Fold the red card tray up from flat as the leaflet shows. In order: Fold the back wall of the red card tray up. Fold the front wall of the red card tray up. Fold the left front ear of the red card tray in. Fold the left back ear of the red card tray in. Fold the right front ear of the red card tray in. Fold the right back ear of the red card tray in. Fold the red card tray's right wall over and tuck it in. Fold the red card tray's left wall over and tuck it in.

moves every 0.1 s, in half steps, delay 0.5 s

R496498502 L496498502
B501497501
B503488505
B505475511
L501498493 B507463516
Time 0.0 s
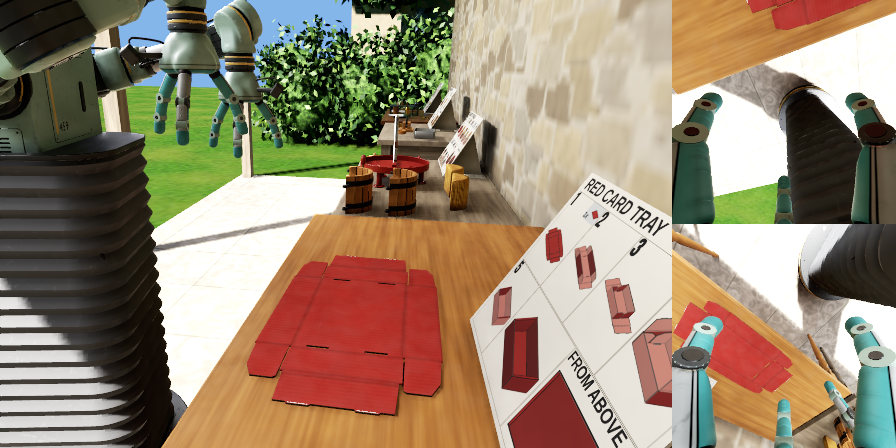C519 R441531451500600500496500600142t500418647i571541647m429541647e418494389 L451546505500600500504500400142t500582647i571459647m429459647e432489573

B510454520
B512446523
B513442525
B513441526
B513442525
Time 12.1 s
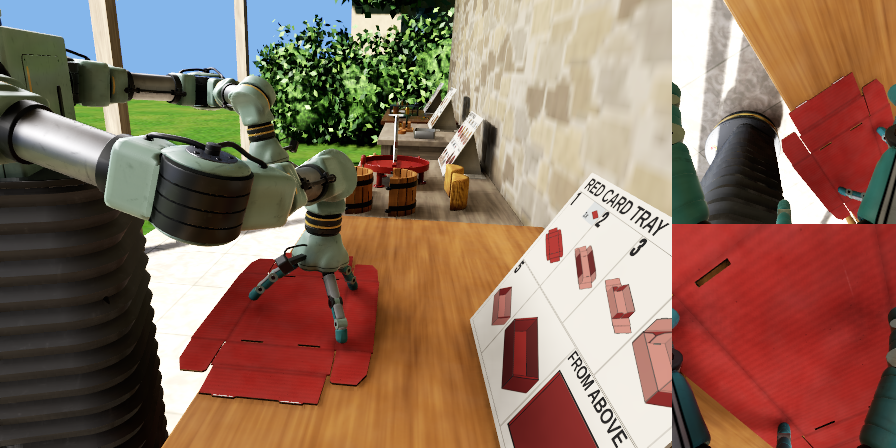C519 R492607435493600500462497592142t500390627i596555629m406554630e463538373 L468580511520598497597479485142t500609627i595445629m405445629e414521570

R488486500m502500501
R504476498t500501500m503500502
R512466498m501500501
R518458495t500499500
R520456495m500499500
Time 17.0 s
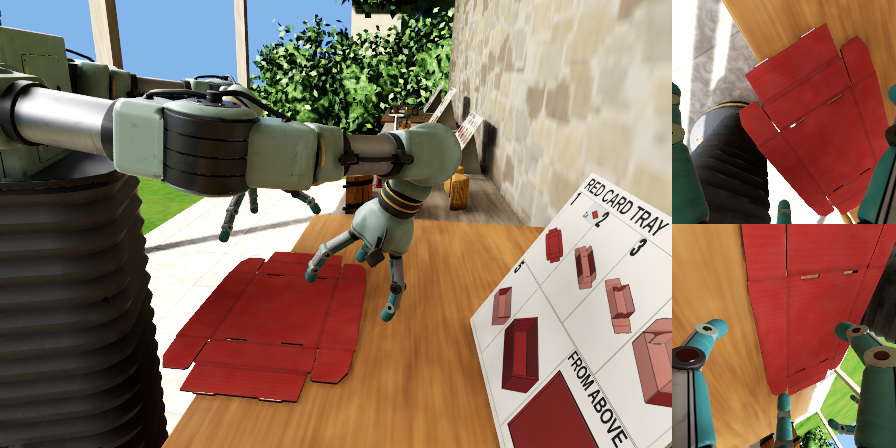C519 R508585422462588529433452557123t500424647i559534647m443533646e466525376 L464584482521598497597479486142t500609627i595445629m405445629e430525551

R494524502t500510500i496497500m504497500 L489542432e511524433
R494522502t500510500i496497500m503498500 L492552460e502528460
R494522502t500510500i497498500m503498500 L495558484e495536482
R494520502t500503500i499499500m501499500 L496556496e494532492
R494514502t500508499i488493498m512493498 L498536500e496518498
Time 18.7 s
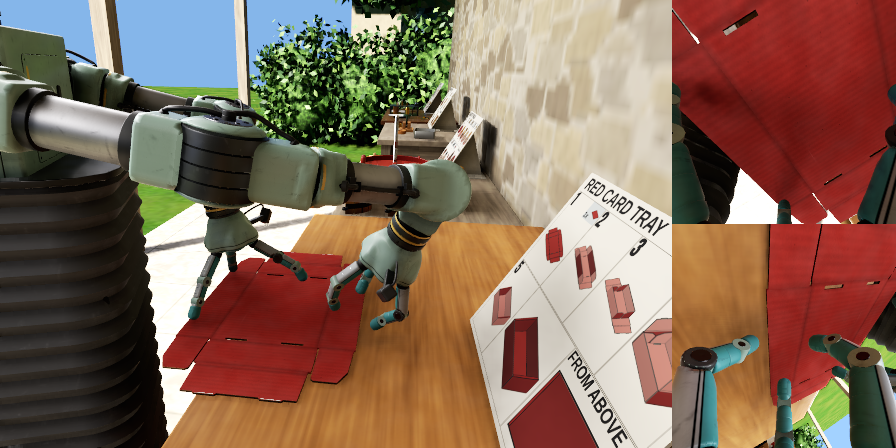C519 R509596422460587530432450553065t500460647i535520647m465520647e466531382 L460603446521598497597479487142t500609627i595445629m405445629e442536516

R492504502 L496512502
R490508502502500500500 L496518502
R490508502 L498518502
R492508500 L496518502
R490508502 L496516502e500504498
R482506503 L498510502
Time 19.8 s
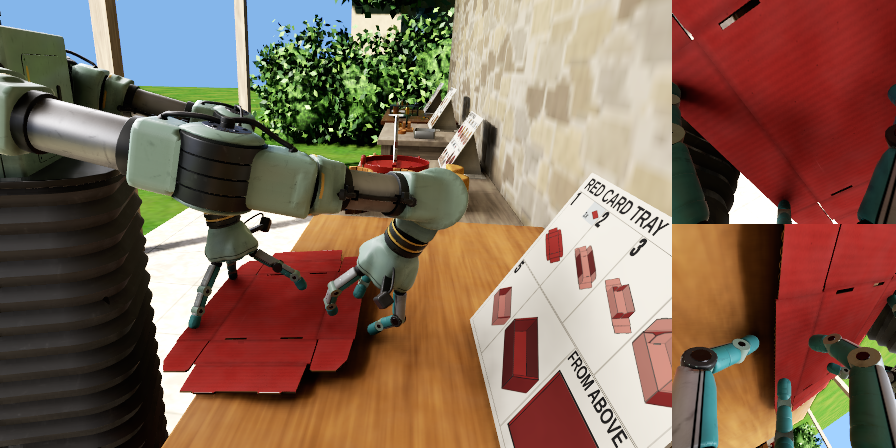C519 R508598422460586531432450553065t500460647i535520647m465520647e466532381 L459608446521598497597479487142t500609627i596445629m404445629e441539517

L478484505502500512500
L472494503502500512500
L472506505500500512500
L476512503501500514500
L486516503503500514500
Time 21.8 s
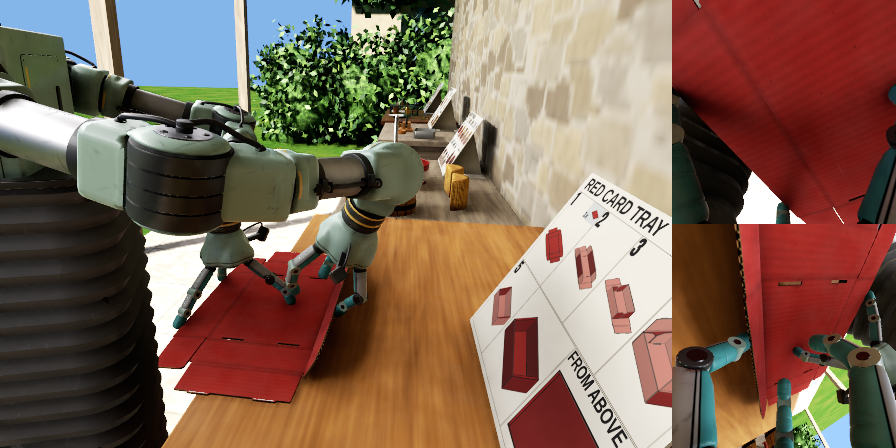C519 R492590424462587531431451553068t500455647i535520647m465521647e461531361 L453611447505600498599495486142t500609627i596445629m403443627e441539516

R508492502t500507499
R530480499
R550480496t500505500 Lm499504500
R562488493t500502500 Lm498504500
R562504491t500499501
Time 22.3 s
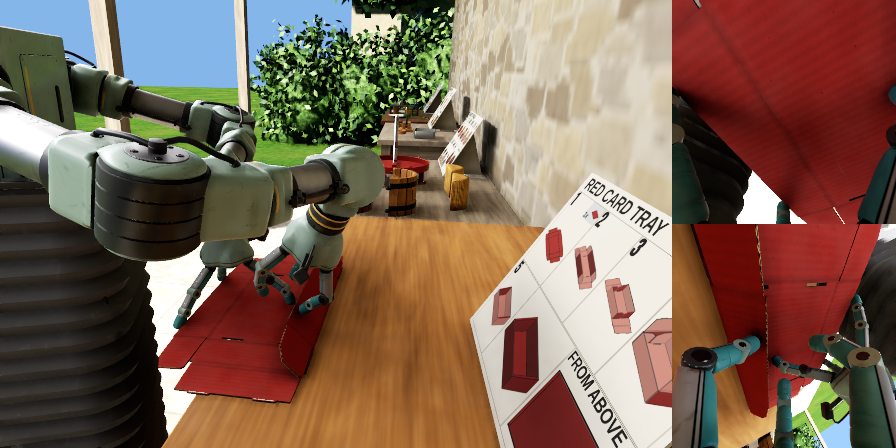C519 R481592426462587531431451553064t500461646i535520647m465521647e457535355 L453611447505600498599495486142t500609627i596445629m405444628e441539516

R560510492t500497501
R548496494t500496501 Lt500498501m498504500
R536474497t500495500
R520470499t500496500
Rt500497500
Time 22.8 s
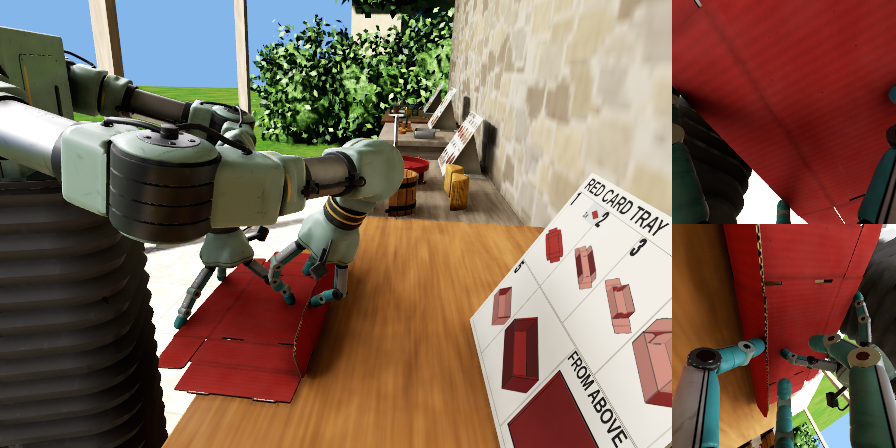C519 R489589425461587531432450553060t500467646i535520647m465521647e460532360 L453611447505600498599495486142t500609627i596445629m406445629e441539516

hold
hold
hold
hold
R500498500
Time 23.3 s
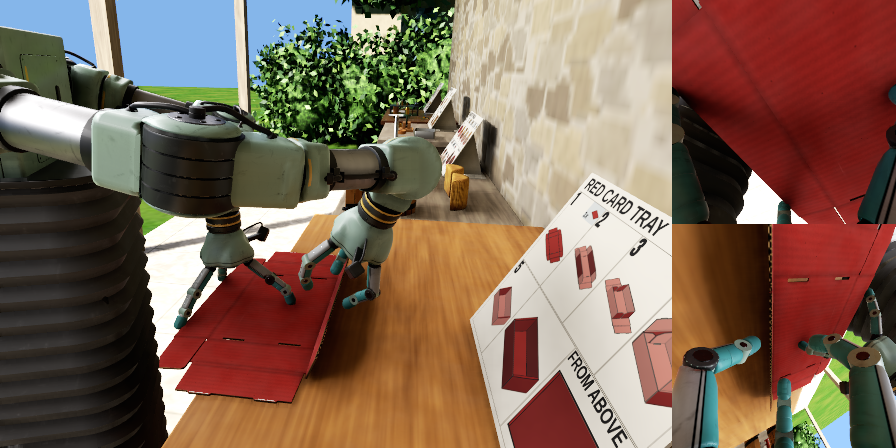C519 R499587423460586531432449553064t500461646i535520647m465521647e463528367 L453611447505600498599495486142t500609627i596445629m404445628e441539516

R502500500 Li499500500m500503501
hold
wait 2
R494502506492508492500t500496500i503502500m497501500 Li501500499
R492504510483518487500t500488500i510506500m490506500 Li502500498
R489504512479526481500t500485500i513508500m487508500 Lt500498502
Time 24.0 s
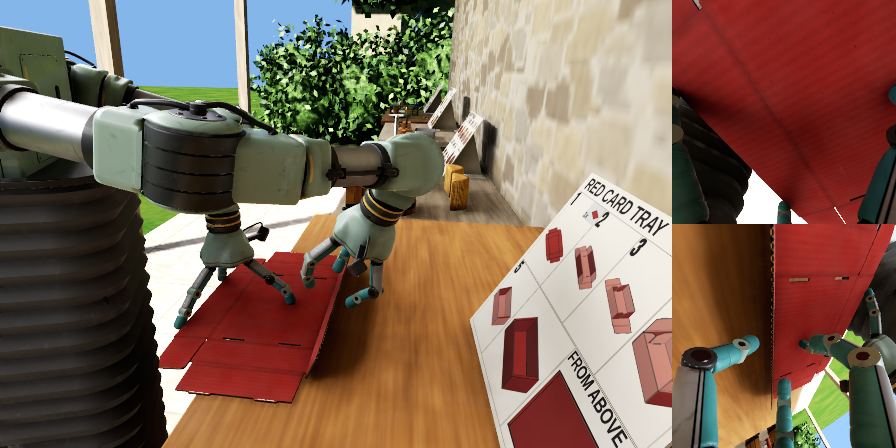C519 R500587423460586531432450553065t500460646i535520647m465521647e464528368 L453611447505600498599495486142t500609627i595445629m404445628e441539516

R489504512479528481500m489506500
R489504512479528479500 Li503499497
R491506514477528479500t500498500
R491506514477528479500 Li504499496
R491506514479528481500 Li504498496
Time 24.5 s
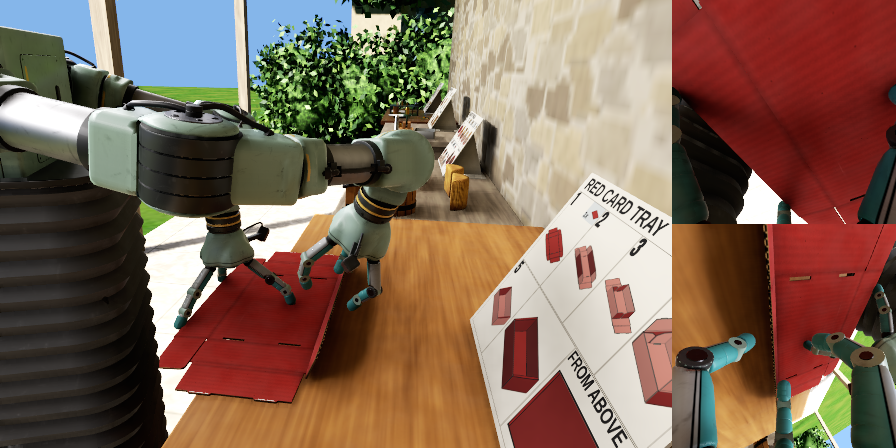C519 R499588424467590528433457561078t500452647i541523647m459524647e463528366 L453611447505600498599495486142t500609627i594445630m404445628e441539516

R491504514479528481500
R491504514479528481500 Lt500497502i505498496m500503501
R491506514479528479500 Li504498496
R491510514479526481500 Li501499498
R488516510486518489500 Lt500497502i499500501
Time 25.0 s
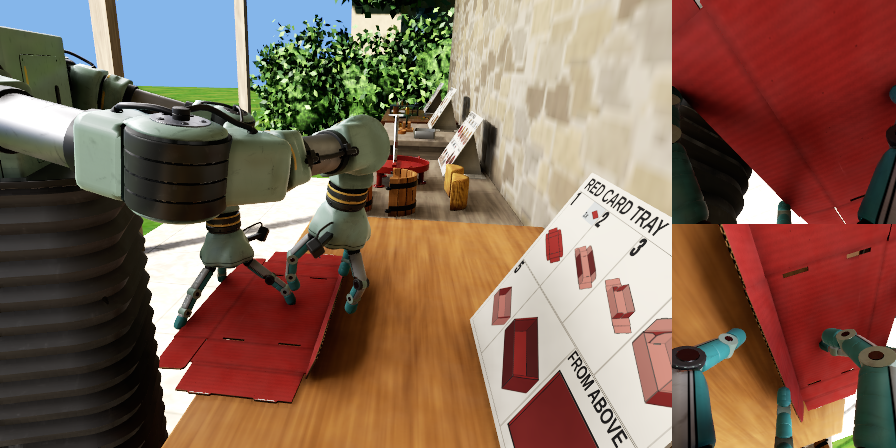C519 R498590427488598516444480580096t500444647i548528647m451528647e461529362 L453611447505600499599495486142t500610627i594446630m404445628e441539516

R486524507
R484530503
R482534501500500500500 Li499501500
R482528503 Lt500497502
R482524503
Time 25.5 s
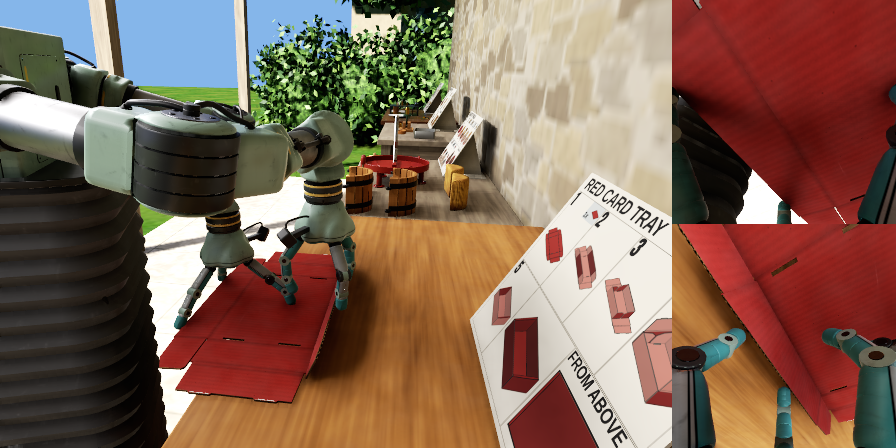C519 R496592429505600501461501592096t500444647i548528647m451528647e463528365 L453611447505600498599495486142t500609627i595445629m404445628e441539516

R484520503
R486518503 Li503499497m501503501
R490516500t500501500 Li504498497
R494516500 L498508504
R500516500 L494488504
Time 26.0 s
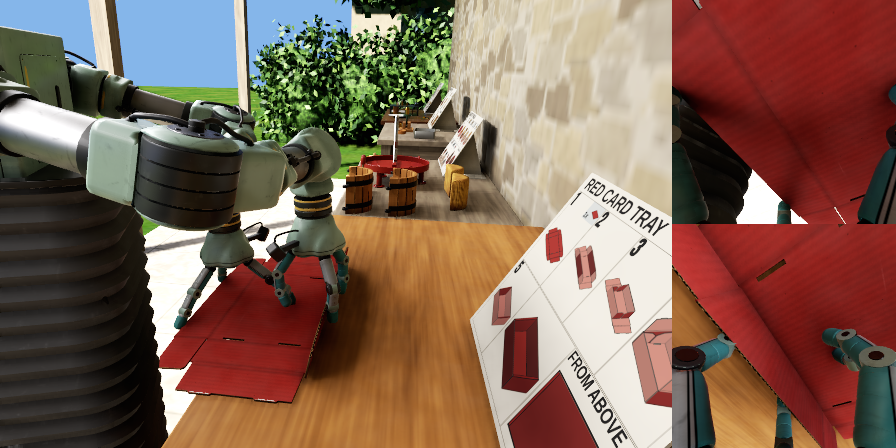C519 R493599430507600499463503593097t500443646i548528647m451528647e462532366 L453611447505600498599495486142t500609627i593446630m404445628e441539516

R500518502 L490466506504500510500i500500501m499502500
R500518500 L488446506t500497502i499501501m498502499
L490438504502502506500t500500501m497499498
Ri499501502 L492454502t500502499m498497498
hold
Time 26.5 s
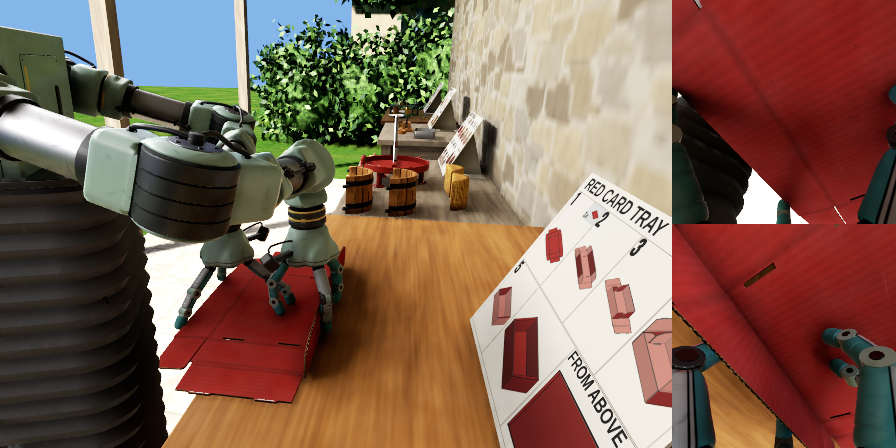C519 R491603430506600499463503593097t500443646i549528646m451528647e462535366 L453610447505600498599495486142t500609627i597444627m406445630e441539516

Ri498501503
Lt500501499
Rt500501501m501501500
hold
Ri498502503
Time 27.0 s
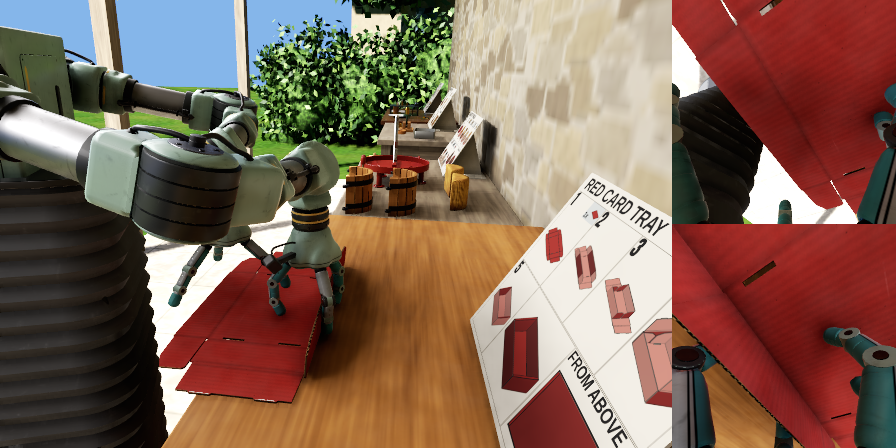C519 R491603430504600500463501593097t500444646i550528645m451528647e462535366 L451600447500600500599500485142t500608628i596445629m404446629e443532516

hold
hold
Rt500500499m501500499
Ri498502502
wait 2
R498514500 L498494504496486502500t500496503i495502503m505502503
Ri497503502m500500501 L496492506492470504500t500488510i488507509m512507509
R498512500t500499500 L496490508488460506500t500488510m511506508
L494490508488458508500t500487510i489506508m510506508
L494488508490458508500t500488508i492505506m508505506
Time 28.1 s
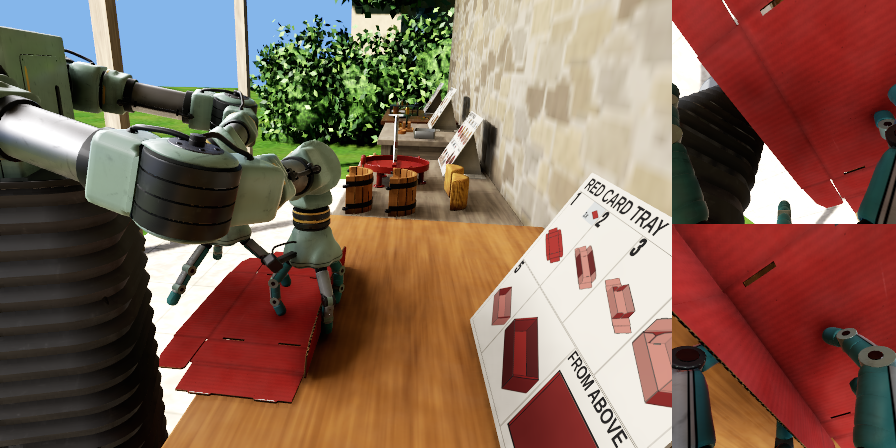C519 R491603430503600500463501593096t500444646i549528647m452528646e462535366 L451600447500600501599500485142t500609627i596445628m404445628e443532516

Ri497503501m500499500 L494488508490458508500t500488507i489507508m512507508
L494488508490458508500t500490506i490506507m512507507
L494488510490458508500t500492504i490505505m510506505
Ri497503501 L496488508490458506500t500494502i490505503m508505503
L496488508488458506500t500494500i491505501m510506501
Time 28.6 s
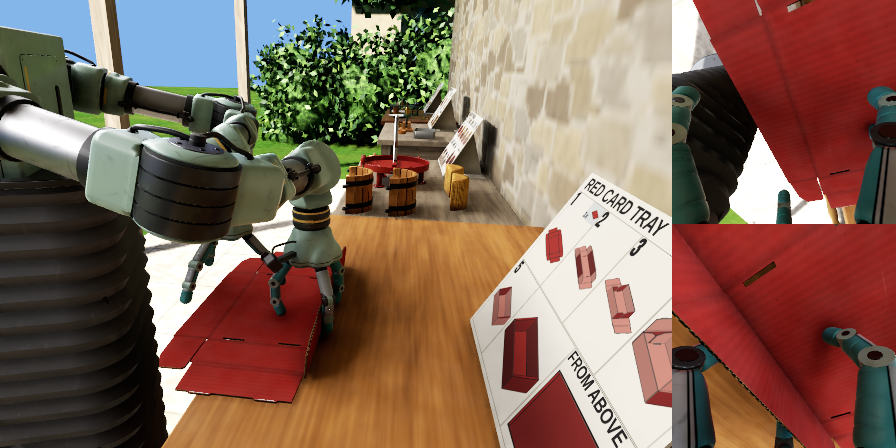C519 R491603430503600500463501593097t500443646i549528647m451528647e462535366 L451599448497600494600503507142t500596638i584451637m416451637e441535520

Rm500501500 L494490508488458508500t500495500i489507501m512506501
L494490508488458508500t500494500i490506500m511506500
Rt500501501 L494490508490460508500t500490500i490506500m510506500
Ri497504501m501501500 L494488508490460506500t500491500i490506500m510506500
L492488508490458508500t500492500i490506500m510506500
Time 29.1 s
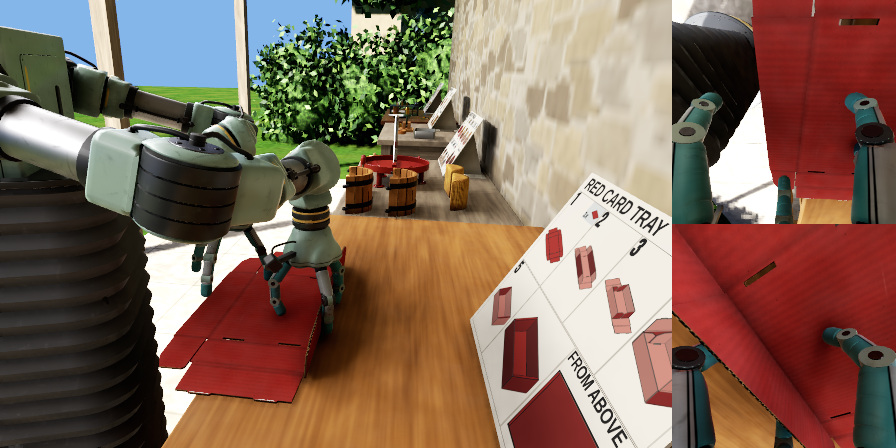C519 R491603430503600500463501593097t500443646i549528647m451528647e462535366 L450597450494599485591511539142t500580647i569460646m431460646e438541527

L492488508490458508500t500492500i490506500m510506500
L494490508490458508500t500492500i490506500m510506500
Rt500500499i496503501 L494488508490458506500t500491500i490506500m510506500
L494490508488458506500t500491500i491505500m504502500
L494488506488458506500t500490500i496502500m505502500
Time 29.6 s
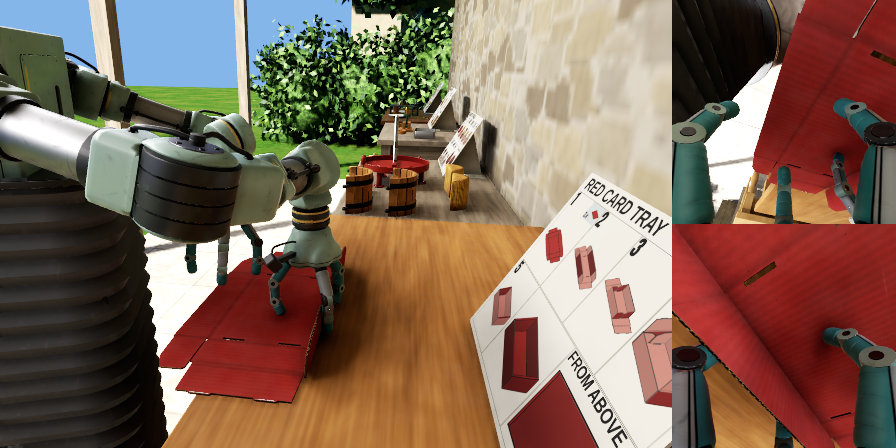C519 R491603430504600500463501593097t500443647i549528647m451528647e462535366 L449594451495597475573521565111t500568647i553469647m447470647e434547533

Rm501500500 L494490506488460508500t500491500i497502500m504502500
L494488508490460508500t500489500i498501500
Rm501499500 L494490508490458508500t500493499i489506498m510506498
L492488506490458508500t500498500i499500500m501500500
L492490506490458506500t500498500
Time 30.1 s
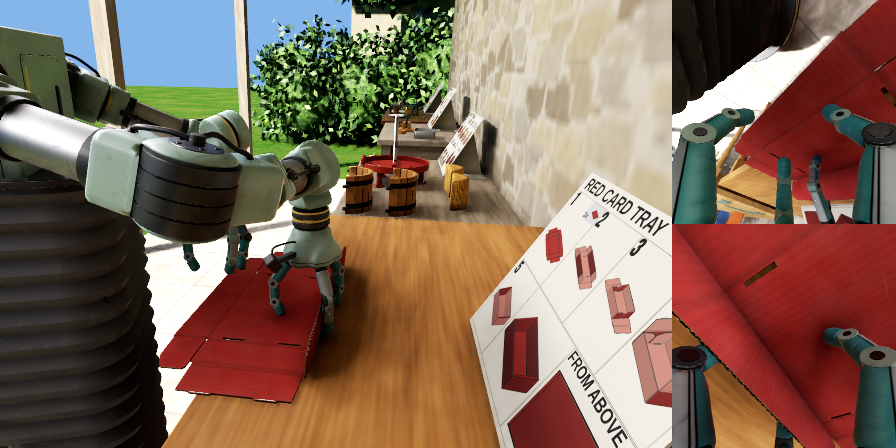C519 R491603430504600500463501593097t500444647i549528646m451529647e462535366 L448592452499594466546531584080t500555647i539478647m461478647e429554537

Ri496504502 L492490506490458506500
L492492508490458508500i502499500m498499500
L492492508488458508500
L492494506488458506500
L490500506490460506500
